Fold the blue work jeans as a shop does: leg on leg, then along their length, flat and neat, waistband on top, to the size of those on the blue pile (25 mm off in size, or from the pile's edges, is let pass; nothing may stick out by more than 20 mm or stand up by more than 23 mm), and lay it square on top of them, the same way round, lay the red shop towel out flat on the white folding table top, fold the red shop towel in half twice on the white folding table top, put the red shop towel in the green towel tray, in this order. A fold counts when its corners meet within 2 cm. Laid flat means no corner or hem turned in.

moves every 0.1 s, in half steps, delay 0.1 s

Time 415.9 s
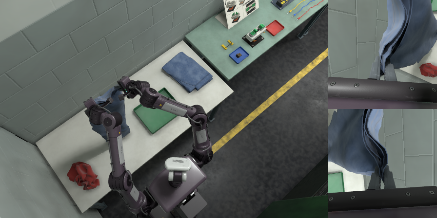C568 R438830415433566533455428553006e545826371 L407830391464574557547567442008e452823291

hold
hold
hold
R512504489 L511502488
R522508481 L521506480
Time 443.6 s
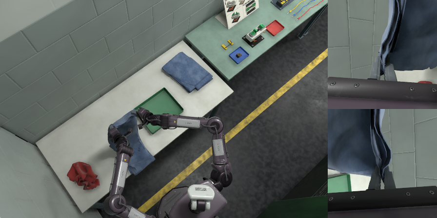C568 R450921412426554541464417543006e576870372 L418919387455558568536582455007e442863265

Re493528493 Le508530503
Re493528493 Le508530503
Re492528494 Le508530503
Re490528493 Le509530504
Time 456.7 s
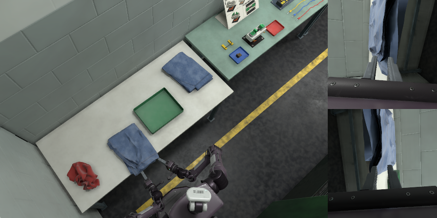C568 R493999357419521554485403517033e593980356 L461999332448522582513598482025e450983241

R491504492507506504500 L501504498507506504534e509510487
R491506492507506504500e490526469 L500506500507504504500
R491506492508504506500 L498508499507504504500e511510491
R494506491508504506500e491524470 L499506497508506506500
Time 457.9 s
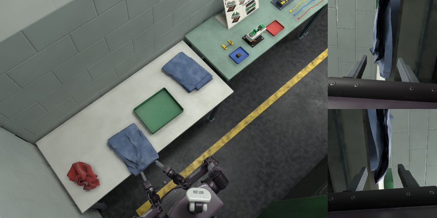C568 R488999354422507563495400504065e588992339 L461999331454507589503600494066e456987237

hold
hold
R503500499500500500512 L500498500499500502512e501502491
R502500501e509502497
R501500503 L500498500e504504491
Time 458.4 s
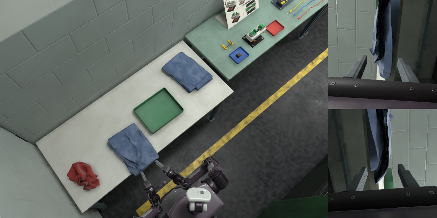C568 R488999354423507563495400504065e588992339 L461999332454507589503600494066e456988236

R501500503e509502494 L501496503
R493498507 L496500509e506504495
R485498512e498502496 L492500519
R480498515 L490502522e505504503
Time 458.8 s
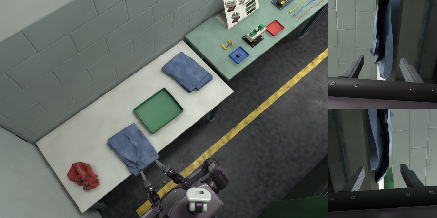C568 R487999355423507563495400504077e589993338 L460999333454507589503600494078e457989234

R483500515e496502495 L490500522
R483500515 L491498520
R481500514 L491496520
R480498515 L490498522
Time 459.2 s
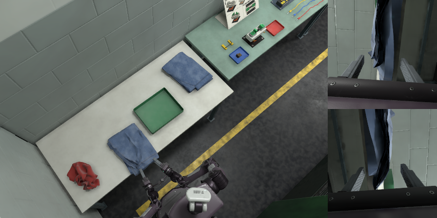C568 R483999359423507563495400504077e588993337 L458999338454507589503600494078e458989236

R481496514500500500494 L491498520500500500494
R490492508 L494494513
R500486500500500500488 L498488503500500500488
R504484498 L501484498
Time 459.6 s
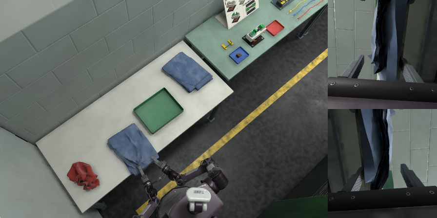C568 R479999362423507563495400504077e586993338 L455999343454507589503600494076e457988237

R503486499500500500482 L502486497500500500492
R500486500 L501486498
R500486500500500500494 L501486503500500500494
R503486499 L500486500
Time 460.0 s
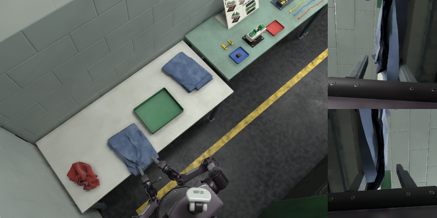C568 R479999362423507563494400504059e587992339 L455999342454507589503600494060e456987237

R504486501 L501486498
R504488501 L502488497
L501492498
R498496503 L498496503
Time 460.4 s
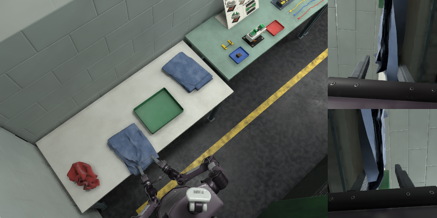C568 R480999362423507563494400504054e589991341 L455999342454507589503600493054e454986236

R491496506 L496498509
R489498509 L495498511
R489500509 L495498511
R488498507 L495498511
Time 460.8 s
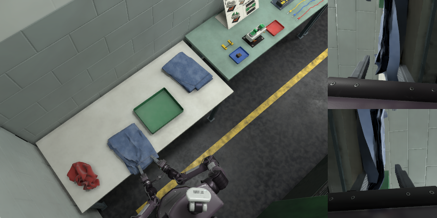C568 R478999363423507563494400504054e588991341 L454999344454507589503600494054e454986237

R489498505 L496500509
R495500504 L497500505
hold
hold
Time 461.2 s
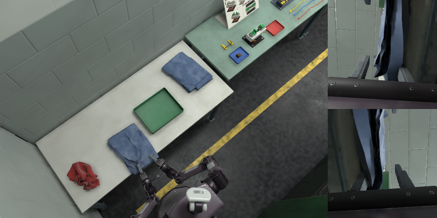C568 R476999365423507563494400504054e586991341 L453999346454507589503600494054e454986238

hold
R501498498 L503496507
R498498499 L505496513
L506498516
L505498513
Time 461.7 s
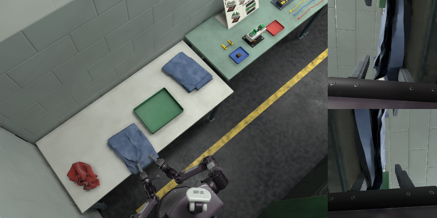C568 R475999365423507563494400504054e586991341 L454999348454507589503600494054e455987239

hold
hold
R501500498500500500489 L501498498500500500489
L501500498
hold
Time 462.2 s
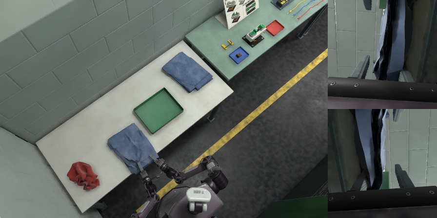C568 R475999365423507563494400504054e586991341 L454999349454507589503600494054e455987240

hold
hold
hold
R501498498500500500490 L501498498502500501490
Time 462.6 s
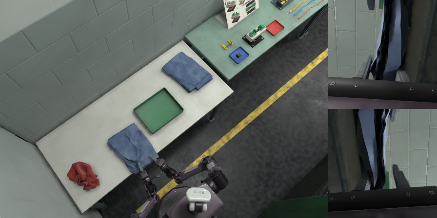C568 R475999365423507563494400504043e586991341 L454999349454507589503600493044e455987240

R501500498
L502500501500500500497
hold
hold
